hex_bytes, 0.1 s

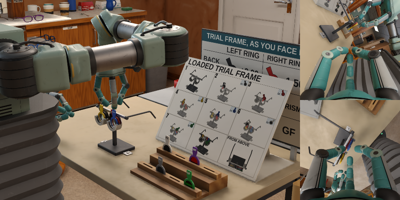R -114 460 1399, 5 100 2, -76 5 -65, 28, tips 0 -22 147, 19 11 147, -19 11 147. L -274 530 1498, 78 11 -62, 9 -99 -6, 11, tips 0 14 147, 12 -7 146, -12 -7 146. Base. Camera 633, 0 31 95, 100 0 0

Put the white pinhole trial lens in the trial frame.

87C7E08087DF7F6801CDA800800800800800800800800800800800800800800800EAE800800800800800800800800800800800800
